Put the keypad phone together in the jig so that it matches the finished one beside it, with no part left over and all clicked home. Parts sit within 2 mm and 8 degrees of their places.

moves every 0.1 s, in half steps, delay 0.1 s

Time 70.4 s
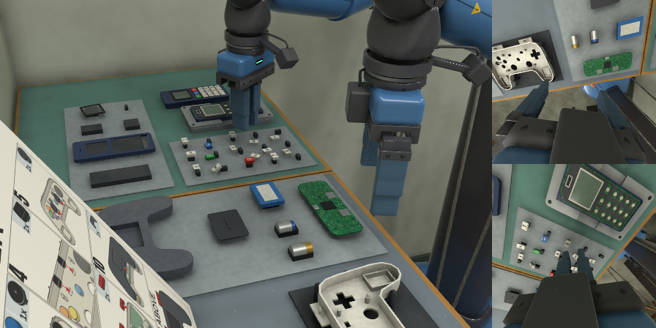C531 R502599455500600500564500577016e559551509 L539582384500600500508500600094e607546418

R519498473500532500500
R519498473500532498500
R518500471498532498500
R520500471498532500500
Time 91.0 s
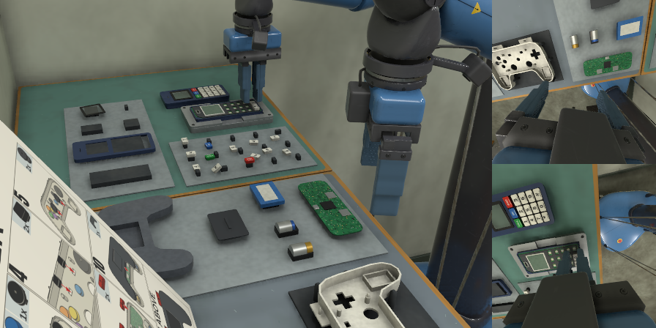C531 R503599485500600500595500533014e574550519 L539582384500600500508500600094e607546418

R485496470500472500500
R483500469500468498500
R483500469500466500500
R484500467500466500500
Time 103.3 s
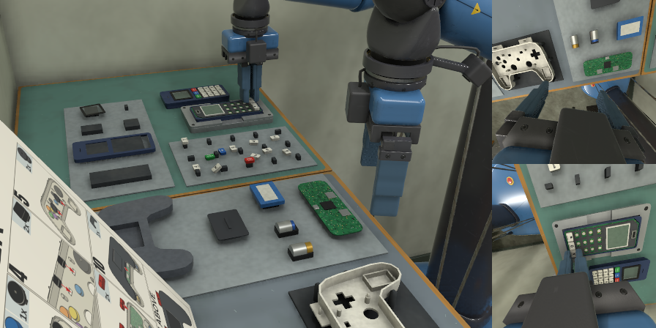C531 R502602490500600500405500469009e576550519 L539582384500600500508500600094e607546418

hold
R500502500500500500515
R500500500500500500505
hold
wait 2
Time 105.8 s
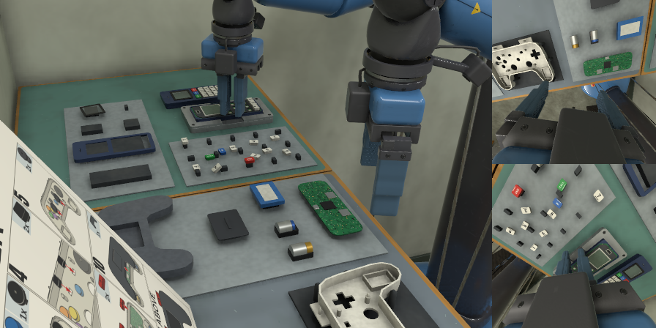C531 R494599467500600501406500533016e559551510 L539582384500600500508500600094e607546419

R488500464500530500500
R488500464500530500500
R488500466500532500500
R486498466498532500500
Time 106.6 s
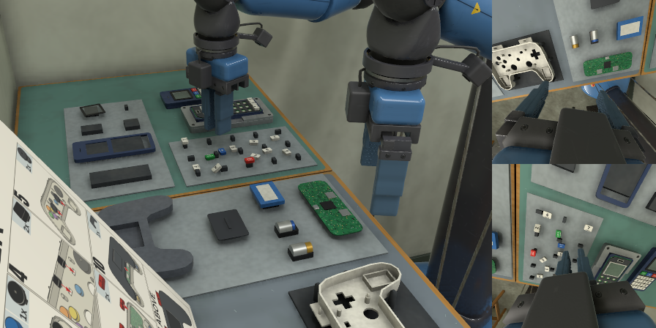C531 R488599450500600501433499574016e548549501 L539582384500600500508500600094e607546419

R488500464500530500500
R488502464498530500500
R488506466498530500500
R493516477500522500500
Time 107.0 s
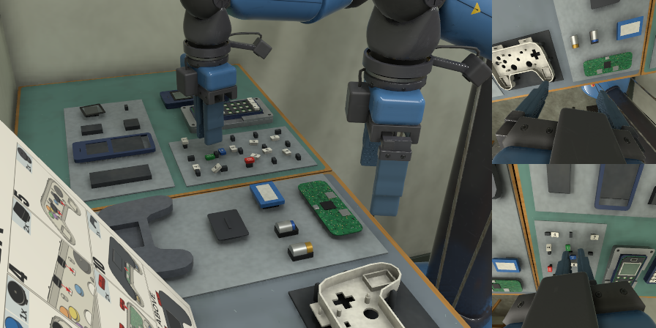C531 R485600442500600500453500588016e544547495 L539582384500600500508500600094e607546419

R498526490
R500524500
R500510502
hold
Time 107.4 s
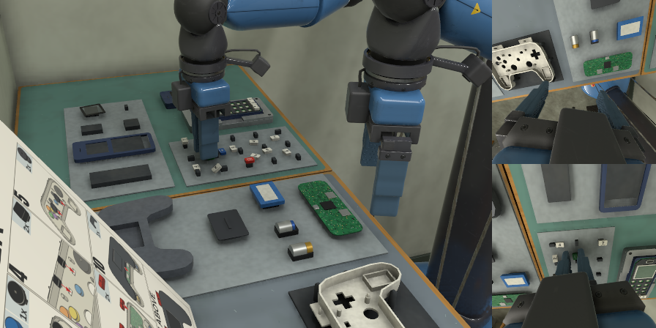C531 R484604440500600501459500591016e543546494 L539582384500600500508500600094e608546418

hold
R500502500
hold
R500504498
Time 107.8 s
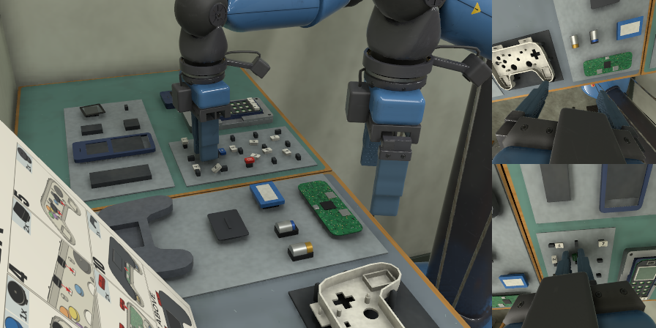C531 R484605440500600500459500591016e543546494 L539582384500600500508500600094e607546419

R500506498
R500504500
R500502502
hold
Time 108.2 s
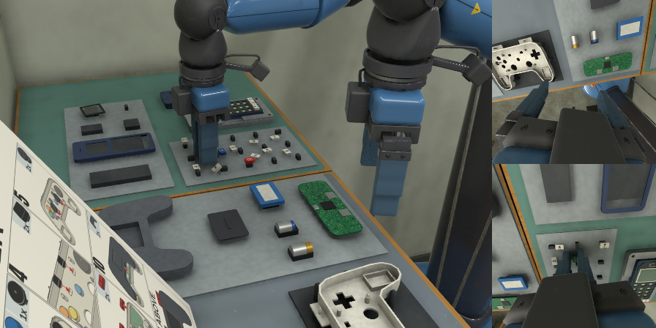C531 R484606440500600500459500591016e543546494 L539582384500600500508500600094e607546419

R500500500
R500500500500500500496
hold
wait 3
R500498500500500500497
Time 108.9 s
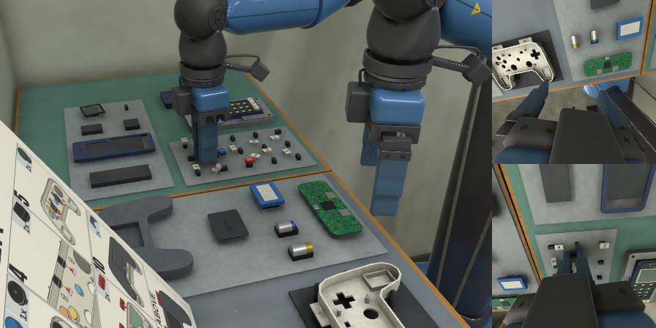C531 R484606440500600500459500591012e543546494 L539582384500600500508500600094e608546418

hold
R500500500500500500497
R500500500
hold
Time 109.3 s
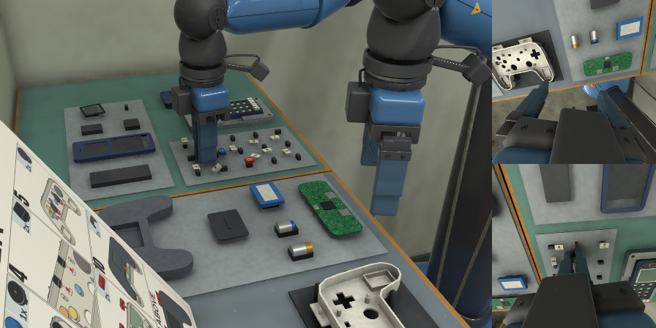C531 R484606440500600501459500591009e543546494 L539582384500600500508500600094e608546418

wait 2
R500486500500502500500
R500472502500506500500
R503472505500516500500
R505478511500526500500
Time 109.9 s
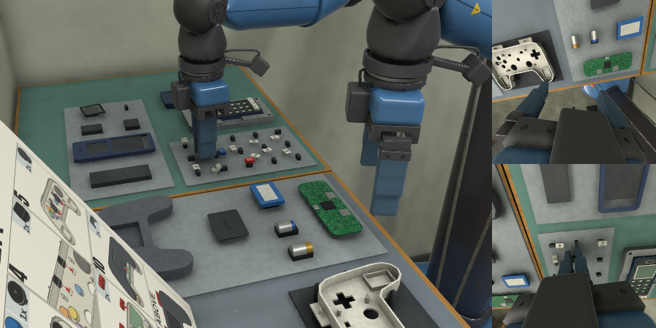C531 R484602440500600500462500593009e543546495 L539582384500600500508500600094e608546418

R504486518500532500500
R505494523500534500500
R506498525500532500500
R506500525500532500500
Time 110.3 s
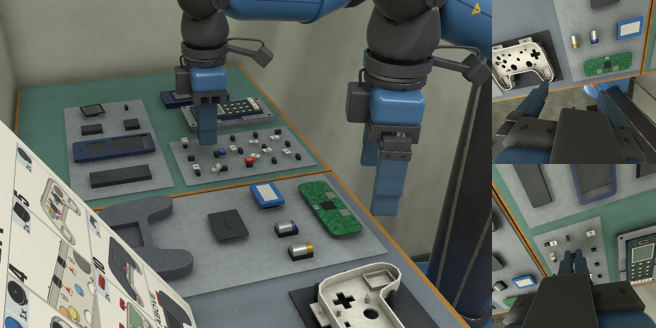C531 R485599445500600500486500599009e546547498 L539582384500600500508500600094e608546418

R506500527500532500500
R506500527500532500500
R508500527500532500500
R506500525500532500500
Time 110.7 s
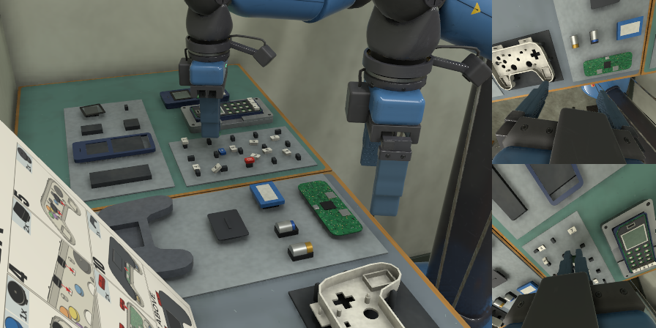C531 R487600451500600500511500599009e549549501 L539582384500600500508500600094e608546418

R506500527500534500500
R506500525500532500500
R506500525500532500500
R506500527500532500500
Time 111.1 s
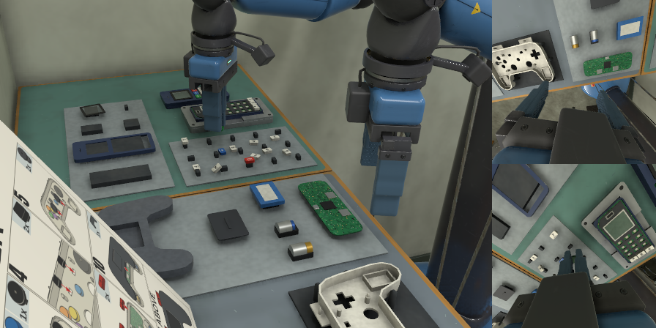C531 R488600456500600500535500594009e552550505 L539582384500600500508500600094e608546418

R506498527502532500500
R508498525502532500500
R506500525500532500500
R506500525500532500500
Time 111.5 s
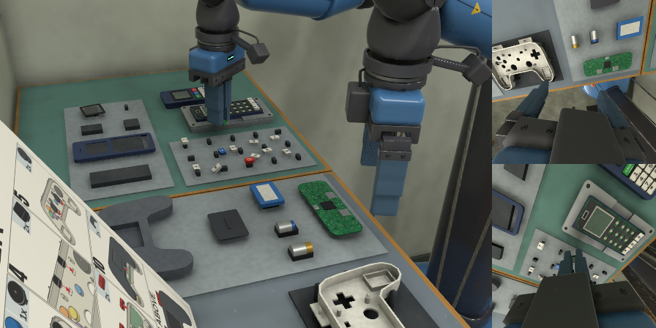C531 R489599462500600500558500582009e555550508 L539582384500600500508500600094e608546418

R508500527500532500500
R508500527500532500500
R508500525500532500500
R506500525500532500500
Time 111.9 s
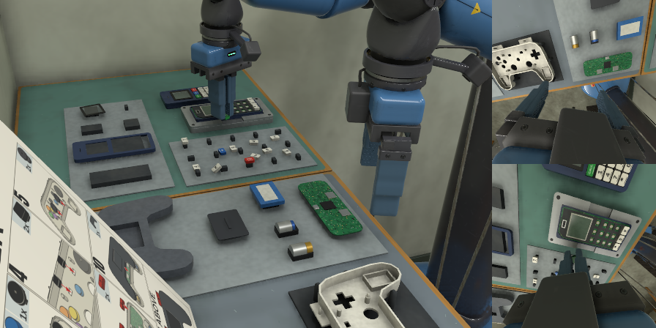C531 R491600468500600500576500564009e558551510 L539582384500600500508500600094e608546418

R504498526500532500500
R506500527500532500500
R506500527500532500500
R506500525502530500500
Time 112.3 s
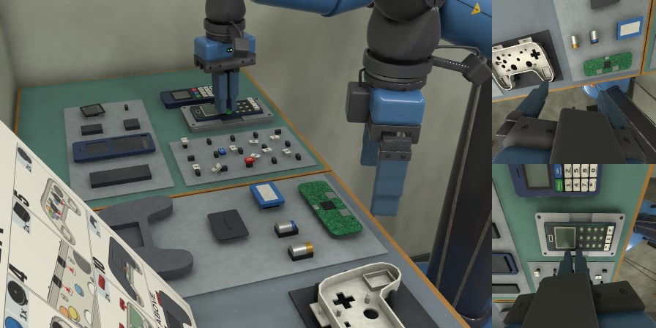C531 R492600474500600499590500543009e562551513 L539582384500600500508500600094e608546418

R507508523502520500500
R504512518500510500500
R502508510
hold
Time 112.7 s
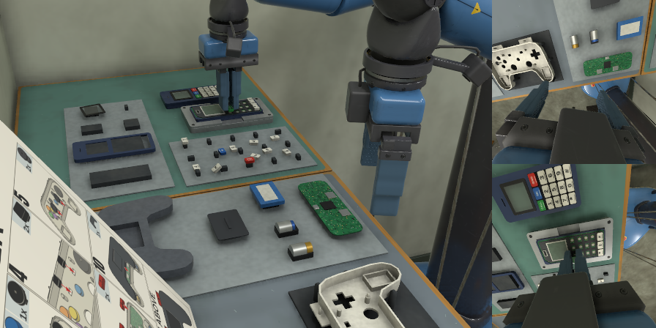C531 R493601478501600500595500531009e564551514 L539582384500600500508500600094e608546418

hold
R500500500
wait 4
R500502500
hold
